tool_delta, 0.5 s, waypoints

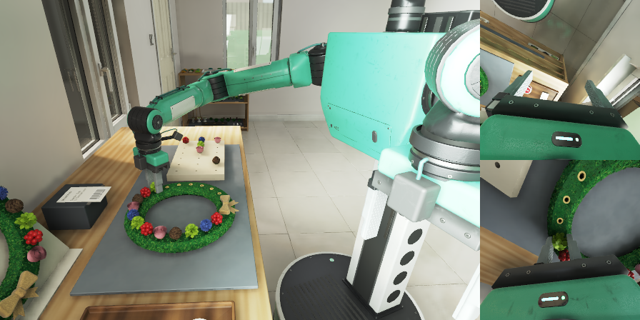R -255 428 710, 0 100 0, 77 0 -64, 28. L 193 232 225, 0 100 0, 35 0 -94, 110. Base. Camera 485, 0 43 90, 100 -1 0

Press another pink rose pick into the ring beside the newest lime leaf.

R500500499499500500511 L500500500 B500500500
